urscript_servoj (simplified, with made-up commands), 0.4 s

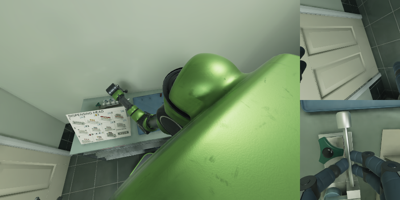R joints 5 19 86 -23 -75 -150, 612 -318 144, -9 -4 -100, -79 61 5, 0, tips 0 -9 145, 12 7 146, -12 7 146. L joints 36 -13 114 2 -96 -20, 427 422 110, 68 18 -71, -68 -18 -71, 126, tips 0 75 145, 12 -74 147, -12 -74 147. Torso joints 744. Base. Head -52 55. Camera 78 -57 919, 35 -45 -82, -79 -61 0
right: servoj([0.0934, 0.3257, 1.4960, -0.4009, -1.3024, -2.6097])
right: rq_move(255)
right: set_thumb([0.000, -0.009, 0.145])
right: set_index([0.012, 0.007, 0.146])
right: set_middle([-0.012, 0.007, 0.146])
left: servoj([0.6235, -0.2260, 1.9829, 0.0331, -1.6723, -0.3561])
left: rq_move(0)
left: set_thumb([0.000, 0.075, 0.145])
left: set_index([0.012, -0.074, 0.147])
left: set_middle([-0.012, -0.074, 0.147])
set_torso([0.744])
set_base([0.000, 0.000, 0.0000])
set_head([-0.9087, 0.9588])

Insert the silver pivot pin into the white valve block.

right: servoj([0.0767, 0.3435, 1.4727, -0.4097, -1.3058, -2.5929])
right: rq_move(254)
right: set_thumb([0.000, -0.004, 0.142])
right: set_index([0.012, 0.002, 0.143])
right: set_middle([-0.012, 0.003, 0.144])
set_base([0.000, 0.000, -0.0001])
set_head([-0.9073, 0.9591])
